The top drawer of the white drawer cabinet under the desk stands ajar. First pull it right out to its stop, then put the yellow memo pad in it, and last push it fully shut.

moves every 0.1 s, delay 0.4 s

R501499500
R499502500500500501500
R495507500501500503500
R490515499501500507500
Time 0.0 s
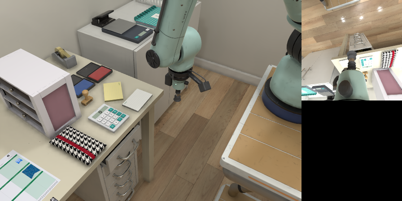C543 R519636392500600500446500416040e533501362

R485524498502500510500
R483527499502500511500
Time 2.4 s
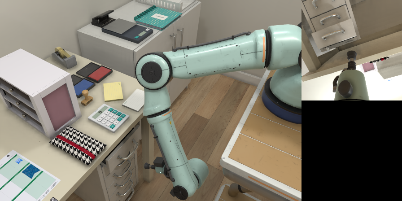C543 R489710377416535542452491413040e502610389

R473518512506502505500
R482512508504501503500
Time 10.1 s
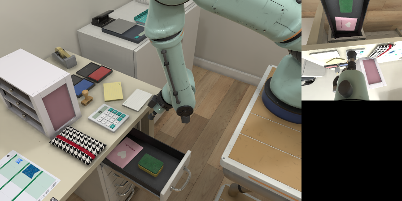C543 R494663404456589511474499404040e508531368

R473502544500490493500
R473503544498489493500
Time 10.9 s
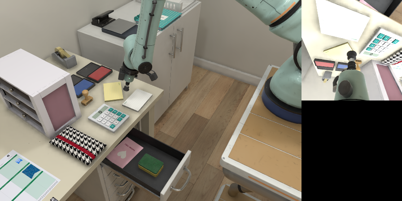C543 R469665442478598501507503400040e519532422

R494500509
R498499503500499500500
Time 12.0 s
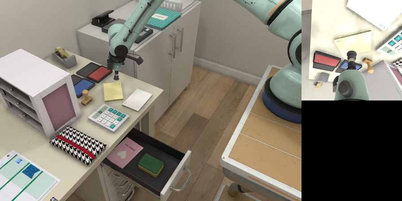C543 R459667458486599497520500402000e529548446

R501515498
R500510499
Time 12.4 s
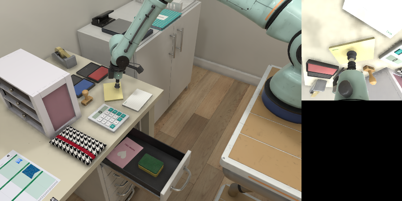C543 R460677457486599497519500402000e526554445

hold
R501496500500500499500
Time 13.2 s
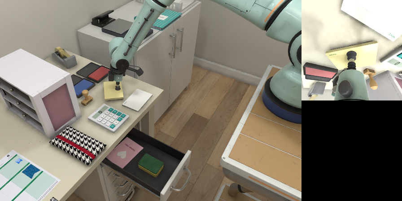C543 R460676456488599498520500402000e525554444

hold
hold
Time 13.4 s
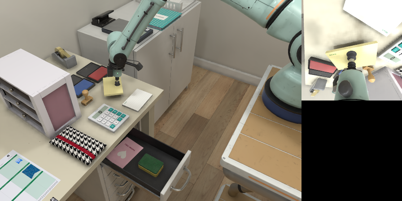C543 R460671456491600498520500402000e526552444

hold
R504498494500502501500
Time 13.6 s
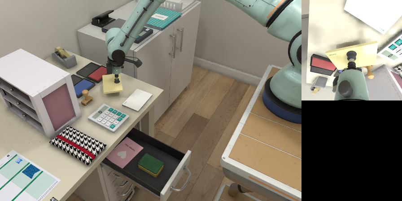C543 R460669456492600499520500402000e526549443

R507496488500505501500e499489494
R513494478501509500500e495479484
R519494469501513500500
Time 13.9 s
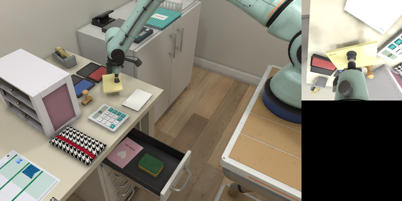C543 R460669456493600498520500402000e526549443

R523493461501515501500
R526493456501516501500
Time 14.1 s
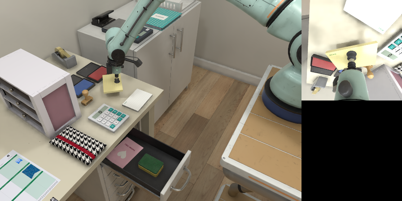C543 R461668454492600499517500402000e526547442

R528494454500517500500
R528496454499516500500
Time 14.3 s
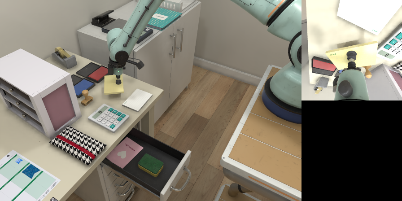C543 R463668451492600499512500401000e525544440

R528498455499515501500
R528498454500515502500
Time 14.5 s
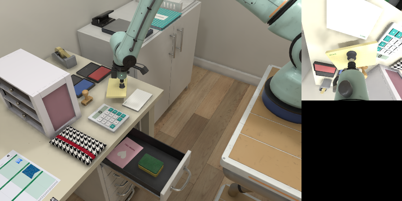C543 R469666440491600502497501400000e519533423

R527498454500515502500
R527500455499514502500
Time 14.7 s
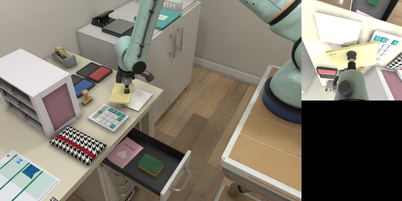C543 R476665430491600502484501401000e515529410

R526507457498514502500
R524517460498513504500
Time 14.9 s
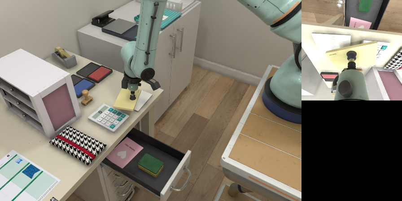C543 R480665423491600502476500403000e514527403

R517532472500509506500
R508544486501504508500e479555461
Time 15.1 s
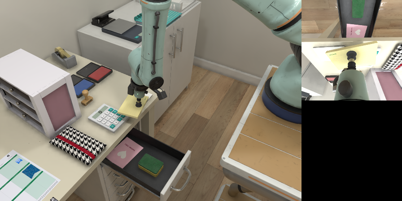C543 R488665410489599503462499407000e511526382

R503550494502502509500e480564468
R500551499503501509500
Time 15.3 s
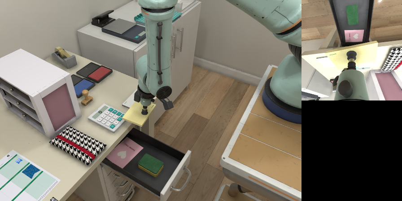C543 R494667401487599503453496412000e509529371

R497552502505500508500
R494552504506500507500
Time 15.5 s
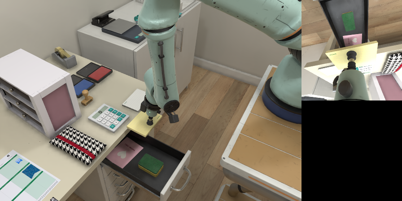C543 R497676396483598504448494415000e504541363

R490550507507500505500e500564477
R486547509507501503500e504558481
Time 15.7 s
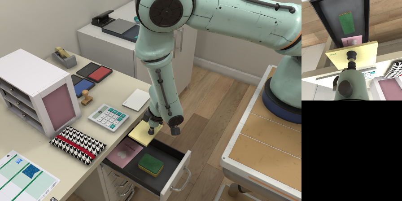C543 R497687395476597506447492415000e501555357

R479538514506501501500e503545494
R474529517503501499500e501531507
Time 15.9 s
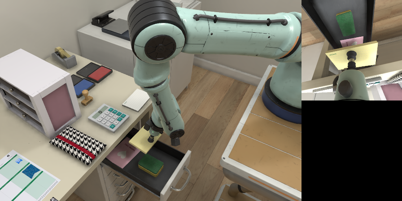C543 R496699396471595509448492415000e499570353

R476526516501500497500e499523516
R483525512500500496500e499520519
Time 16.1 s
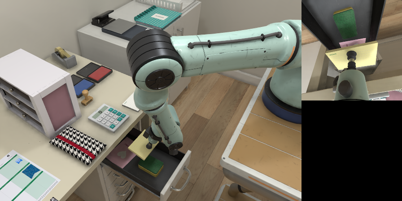C543 R493710398468594514448495415000e500583349

R491524506498500496500e499518518
R497523501497500496500e500517516
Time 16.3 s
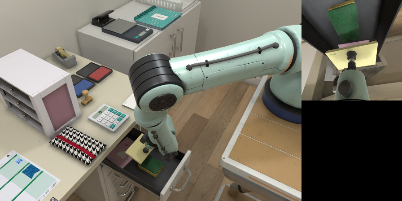C543 R488718401468593518447498415000e500590350

R500520500497500497500e500514515
R500515500498500497500e500509514
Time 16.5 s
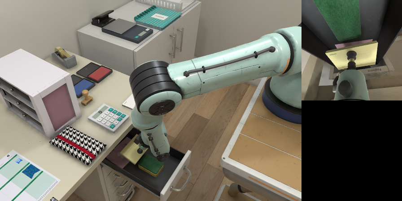C543 R483724404471594518447500415000e500595354

R501511500498500497500
R501508499498500498500
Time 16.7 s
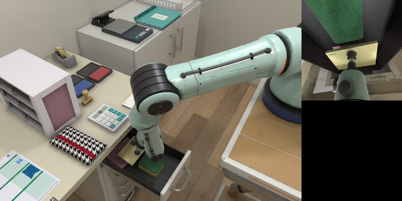C543 R481729405474595516447500415000e500598358

R501504500499500499500
hold
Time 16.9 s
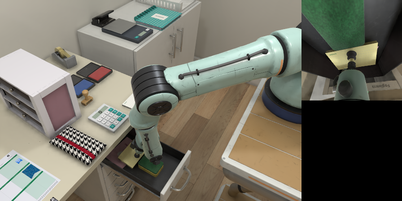C543 R481733405476596515447500415000e500600359

hold
R501501499500500500530
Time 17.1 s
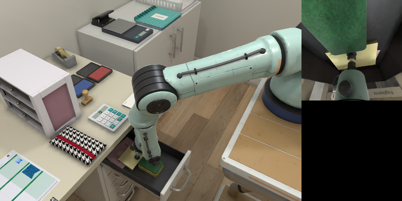C543 R481736405479597513447500415000e500602364

hold
hold
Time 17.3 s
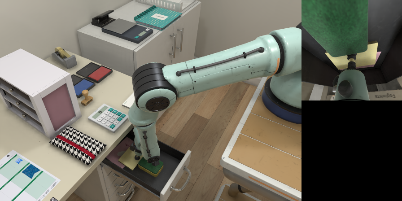C543 R481737405480597513447500415000e500601364

hold
hold
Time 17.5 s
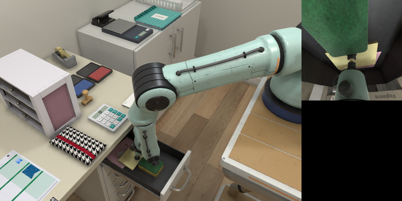C543 R481737405480597512447500415000e500601365

hold
Re500500502
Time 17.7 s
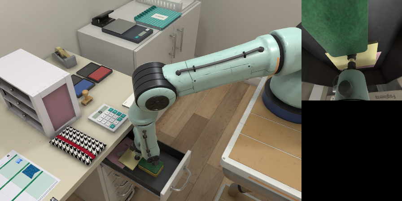C543 R481737405480597512447500415040e500601365

Re499497510
Re498496517
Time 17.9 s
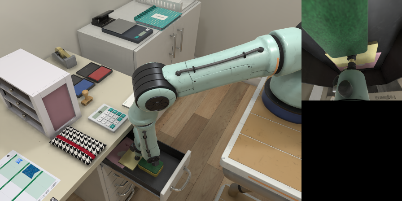C543 R481737405480597512447500415040e500602364

Re498496518
Re498496517
